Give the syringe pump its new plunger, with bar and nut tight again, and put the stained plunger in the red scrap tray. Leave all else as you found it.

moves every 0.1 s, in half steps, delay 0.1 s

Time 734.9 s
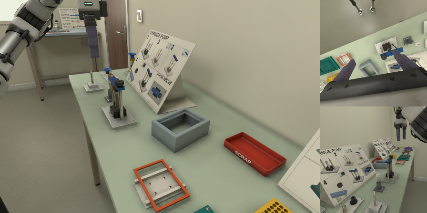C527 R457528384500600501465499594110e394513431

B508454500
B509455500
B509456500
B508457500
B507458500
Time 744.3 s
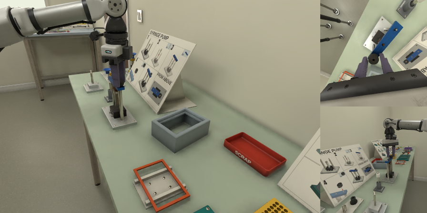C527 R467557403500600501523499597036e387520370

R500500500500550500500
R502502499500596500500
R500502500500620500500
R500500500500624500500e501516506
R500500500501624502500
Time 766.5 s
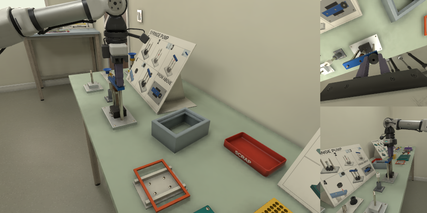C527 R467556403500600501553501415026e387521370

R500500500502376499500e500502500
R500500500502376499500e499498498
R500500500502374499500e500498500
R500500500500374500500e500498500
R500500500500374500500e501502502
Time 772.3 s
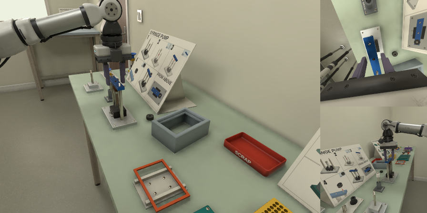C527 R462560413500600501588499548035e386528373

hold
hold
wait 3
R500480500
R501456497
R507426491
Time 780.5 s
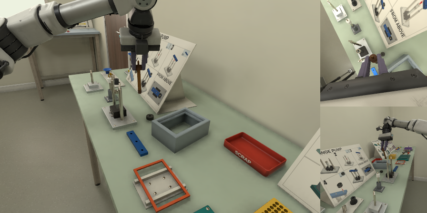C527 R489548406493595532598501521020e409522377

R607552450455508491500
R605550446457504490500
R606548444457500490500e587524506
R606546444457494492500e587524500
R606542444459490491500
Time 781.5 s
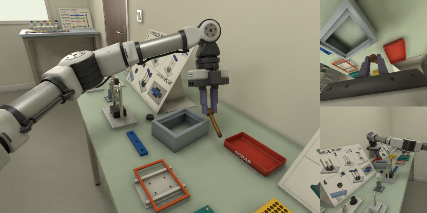C527 R545571379514590459594500534020e454541377

R606544457462474482500
R596542461466474482500
R574532470474478485500
R551518482482484488500
R525508493
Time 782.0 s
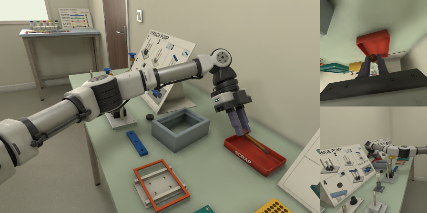C527 R567580370535573442586500551020e464554373

hold
hold
hold
hold
R500514500
R498530501
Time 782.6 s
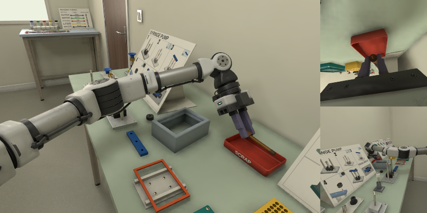C527 R568582370536572441585499552020e464555373

R498540501
R499538503
R500530500
R500522500499498498513
R500512500
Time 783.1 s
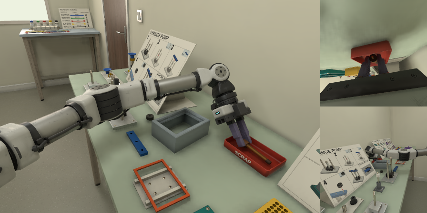C527 R568590371537572441585499553020e462560374

R498506501500500500500
R500500500
hold
hold
hold
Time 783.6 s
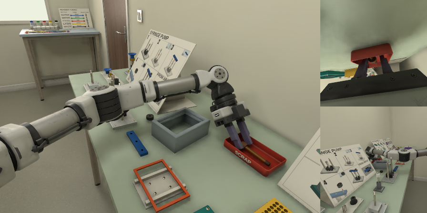C527 R567591371537572441585499553033e462561374

hold
hold
R500480500
R500454500
R496420502
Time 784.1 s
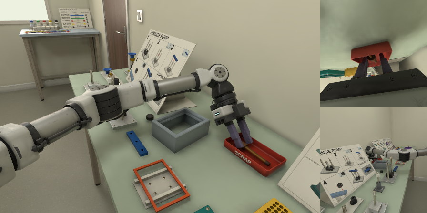C527 R567585371537572441585499553033e463558374

R489400509501500502509
R463400526506500504500
R437416542509500507500
R414444558512502508500
R402472566515502509500
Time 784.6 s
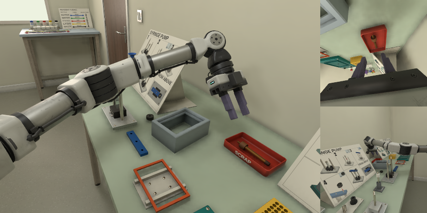C527 R555565378534577446585499552042e456545376

R395490571517502510500
R394494572517502510500
R394494573515502511500
R394494573515502511500
R394494572518502512500
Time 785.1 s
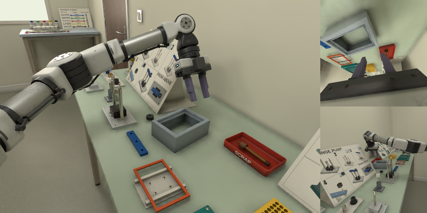C527 R528563397526587458586499551042e437539381

R394494572518502512500
R394494572517502510500
R394494573515502511500e442472497
R393494574517502510500e443466494
R394492572517502510500
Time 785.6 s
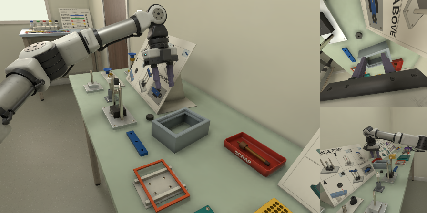C527 R500561415517594472587499550042e421533381

R394492572517500510500
R394494573517500510500
R394494573517502510500
R394494572517502510500
R394492572518502512500
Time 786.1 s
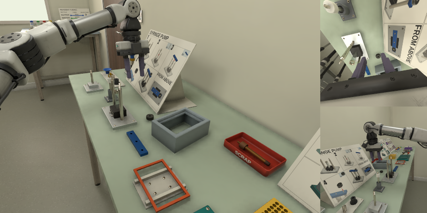C527 R472559434509599487587499549042e409528379

R394492572518500512500
R399496569517500510500
R408502563515502509500
R436516545511502506500
R468528522
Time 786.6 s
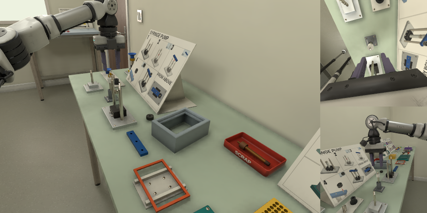C527 R448560450501600500588500548042e402527377

R490524507503500501500
R498510501
hold
hold
R503512501
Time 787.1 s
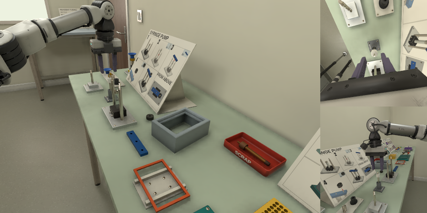C527 R447563451500600501588499548042e400528377

R503524501
R502538499
R502540499
R502534499
R502524499
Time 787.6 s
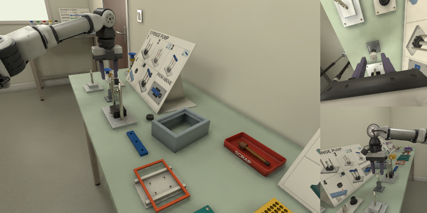C527 R448571451500600501588499548042e398532378

R500516500
R500508500
hold
hold
R500500500500500500460
R500500500500500500460
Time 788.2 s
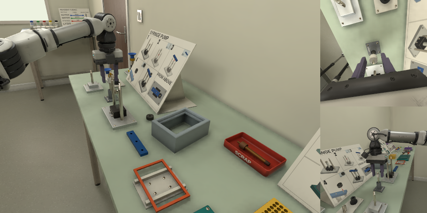C527 R448573451500600501588499548042e398533378

R500500500500500500460
R500500500500500500468
hold
hold
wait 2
R500480500
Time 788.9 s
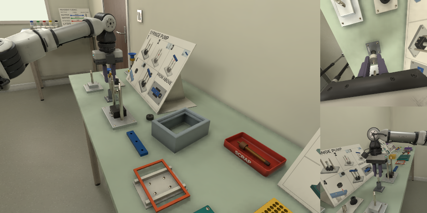C527 R448573451500600501588499548020e397533378

R500456500
R502424499
R503402497
R513390484
R525396467
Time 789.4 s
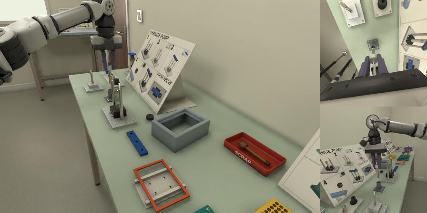C527 R449553450500600501588499548020e404524376

R545422442e509472490
R558452423e489492494
R558480406
R549494396e460506493
R525500391e449510492
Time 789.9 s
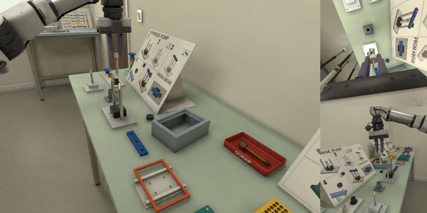C527 R462542429500600502588499548020e400520374

R506504397
R495512426
R495522459
R498520486
hold
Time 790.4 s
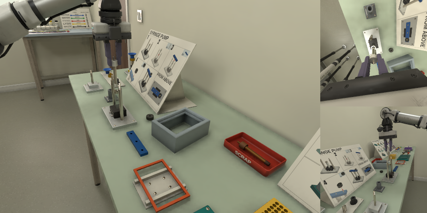C527 R462545413500600501588500548020e390522372

hold
hold
R500510500
R500520500
R500526500
R500530500499500498500
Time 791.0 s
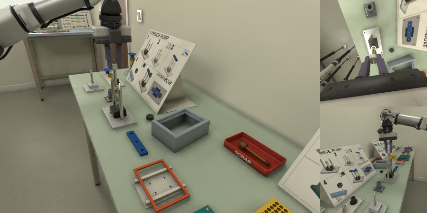C527 R462548413500600501588500548020e390523372

R500542500e485502496
R500554500e484500494
R500556500e486508497
R500556500e488520503
R500542500e491520504
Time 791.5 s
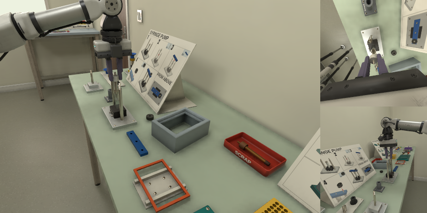C527 R462560413500600501588500548020e386526372

R500528500
R500514500
hold
hold
R500502500500500500518
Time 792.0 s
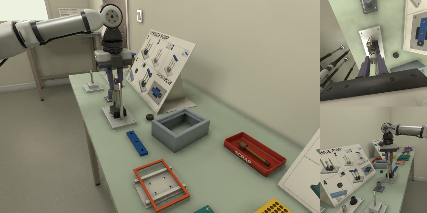C527 R462565413501600501588499548020e385528372

hold
hold
hold
hold
hold
R500488500
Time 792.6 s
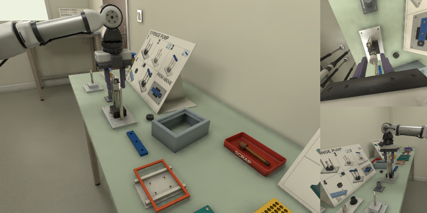C527 R462565413501600501588499548038e385528372

R500470500
R505454491500500500506
R514446477
R526468454
R536514432
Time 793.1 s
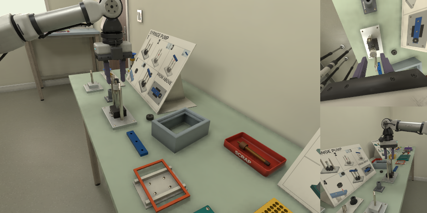C527 R464556410501600501588499548043e387523371

R543552418
R547564412
R547564410
R547564410
R546562415e527518517
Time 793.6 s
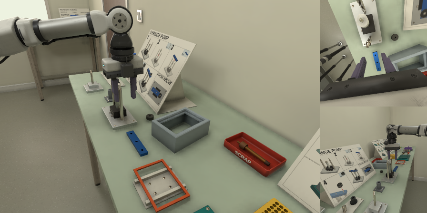C527 R475569389500600501588499548044e389525373

R543564423
R532560443
R517550469
R506532489
R501514497
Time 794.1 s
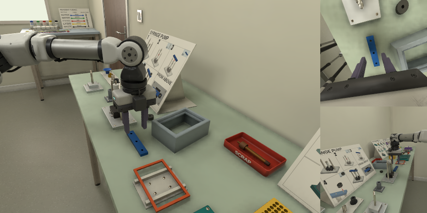C527 R484584374500600501588499548044e394530376

hold
hold
hold
R500520500
R500538500
R500544500
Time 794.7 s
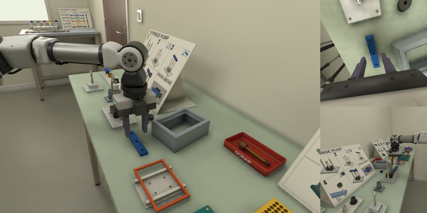C527 R484587374500600501588499548044e394531377

R500536500
R500524500
R502514499
hold
hold
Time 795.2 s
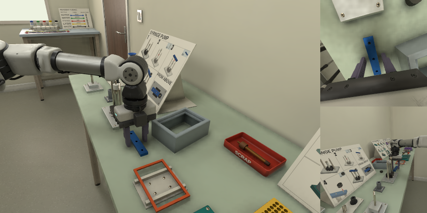C527 R484594374500600501588499548044e394534377

R500500500500500500460
R500500500500500500460
R500500500500500500460
hold
R498500501500500500460
hold
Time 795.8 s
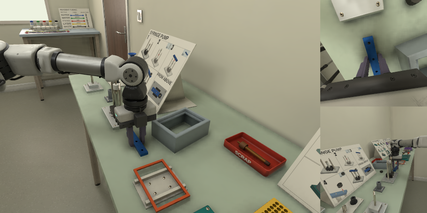C527 R484594374501600501588499548023e394534377

R500500500
hold
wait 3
R500480500
R500456500
R500424500
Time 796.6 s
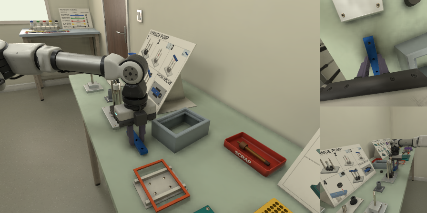C527 R484590374501600501588499548023e394532377

R498400501e503460488
R498386505e503456486
R493384514e502456484
R483392531
R472404551
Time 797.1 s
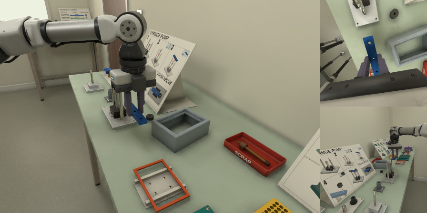C527 R482563377501600501588499548023e394521373

R460426574
R452448590
R446468602
R445482604
R445492600
